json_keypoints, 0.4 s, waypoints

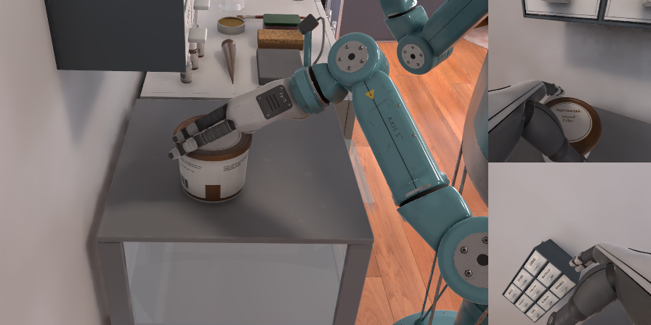R 422 -321 1202, 24 96 12, 96 -25 7, 96, tips 15 -12 123, 21 106 124, 4 106 125. L 576 31 979, 44 -55 -70, -77 -63 1, 96, tips 9 16 121, 24 -125 114, 5 -143 111. Camera 569 727 1413, -3 -81 -58, -100 2 3
{"right": {"points": [393.0, -436.3, 1187.5, 366.4, -306.1, 1197.6, 478.3, -335.6, 1206.2], "thumb": [15.0, -12.0, 123.1], "index": [21.2, 105.6, 124.3], "middle": [4.0, 106.3, 125.3]}, "left": {"points": [522.6, 97.4, 1063.4, 531.0, -5.9, 979.6, 620.9, 67.5, 978.4], "thumb": [8.7, 15.8, 121.0], "index": [23.5, -125.3, 114.1], "middle": [4.9, -143.2, 111.2]}}

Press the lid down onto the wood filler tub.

{"left": {"points": [523.4, 96.7, 1068.4, 531.1, -6.0, 983.9, 620.9, 67.4, 982.4], "thumb": [8.6, 16.2, 121.1], "index": [23.5, -125.5, 114.5], "middle": [5.3, -140.2, 113.1]}}
